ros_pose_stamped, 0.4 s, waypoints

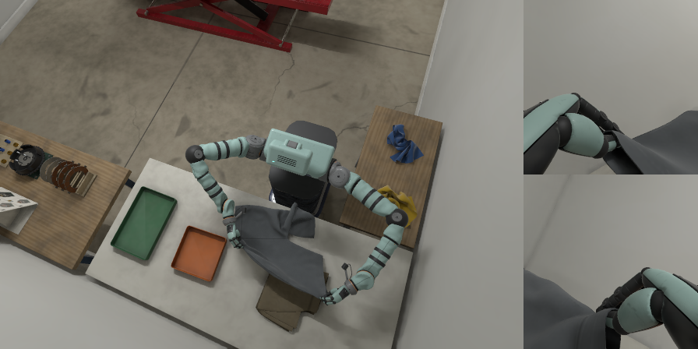R 600 -100 166, 43 64 -63, 76 13 64, 0, tips 13 35 104, 18 41 105, 3 38 105. L 674 321 172, 42 -64 -64, -76 13 -64, 0, tips 14 -38 104, 18 -43 105, 3 -35 104. Base. Camera 681 192 1580, -30 -22 -93, -37 92 -10
right_pose: {position: {x: 0.6004, y: -0.0999, z: 0.1664}, orientation: {x: -0.503, y: -0.751, z: -0.427, w: 0.002}}
right_gripper: {position: 0.0000}
right_thumb: {thumb_x: 0.0129, thumb_y: 0.0352, thumb_z: 0.1042}
right_index: {index_x: 0.0182, index_y: 0.0414, index_z: 0.1052}
right_middle: {middle_x: 0.0034, middle_y: 0.0379, middle_z: 0.1052}
left_pose: {position: {x: 0.6740, y: 0.3214, z: 0.1718}, orientation: {x: 0.502, y: -0.753, z: 0.426, w: 0.003}}
left_gripper: {position: 0.0000}
left_thumb: {thumb_x: 0.0139, thumb_y: -0.0378, thumb_z: 0.1037}
left_index: {index_x: 0.0177, index_y: -0.0425, index_z: 0.1054}
left_middle: {middle_x: 0.0034, middle_y: -0.0354, middle_z: 0.1038}
base: {forward: 0.0000, left: 0.0000, turn_left: 0.000}

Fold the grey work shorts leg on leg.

right_pose: {position: {x: 0.6191, y: -0.0827, z: 0.1589}, orientation: {x: -0.523, y: -0.744, z: -0.415, w: 0.014}}
right_thumb: {thumb_x: 0.0173, thumb_y: 0.0683, thumb_z: 0.0842}
right_index: {index_x: 0.0149, index_y: 0.0186, index_z: 0.0914}
right_middle: {middle_x: 0.0047, middle_y: 0.0263, middle_z: 0.0975}
left_pose: {position: {x: 0.6974, y: 0.3398, z: 0.1634}, orientation: {x: 0.523, y: -0.746, z: 0.413, w: 0.012}}
left_thumb: {thumb_x: 0.0179, thumb_y: -0.0684, thumb_z: 0.0843}
left_index: {index_x: 0.0154, index_y: -0.0204, index_z: 0.0923}
left_middle: {middle_x: 0.0052, middle_y: -0.0266, middle_z: 0.0980}
base: {forward: 0.0003, left: 0.0000, turn_left: 0.000}
